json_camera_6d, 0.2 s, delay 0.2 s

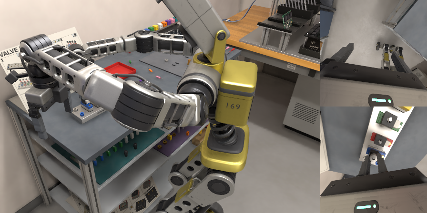R -340 -49 1277, -1 81 59, 99 10 -12, 20. L -282 38 778, -1 81 59, 30 -56 77, 110. Base. Camera 805, 1 -81 -59
{"right": {"position": [-0.340, -0.049, 1.277], "rotation": [0.155, -0.579, 0.801, 0.988, 0.098, -0.120], "gripper": 0.020}, "left": {"position": [-0.282, 0.038, 0.778], "rotation": [-0.954, -0.182, 0.241, 0.301, -0.557, 0.774], "gripper": 0.110}, "base": [0.000, 0.000, 0.000]}

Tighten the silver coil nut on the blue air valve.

{"right": {"position": [-0.340, -0.049, 1.277], "rotation": [0.152, -0.578, 0.801, 0.988, 0.097, -0.118], "gripper": 0.035}, "left": {"position": [-0.282, 0.038, 0.778], "rotation": [-0.954, -0.182, 0.240, 0.301, -0.557, 0.774], "gripper": 0.110}, "base": [0.000, 0.000, 0.000]}
